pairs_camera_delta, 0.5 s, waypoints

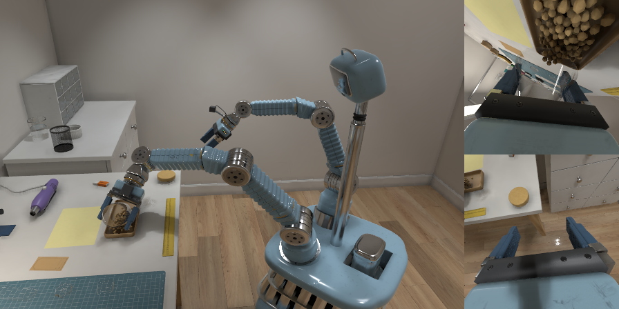R -115 -43 1479, -72 65 22, -13 -45 88, 94. L -370 209 1090, -33 86 -39, 93 37 4, 78. Camera 738, 2 -90 -44

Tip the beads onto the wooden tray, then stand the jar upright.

R: position x=+0 y=+0 z=+0 | L: position x=-6 y=-26 z=+51 grip=-10
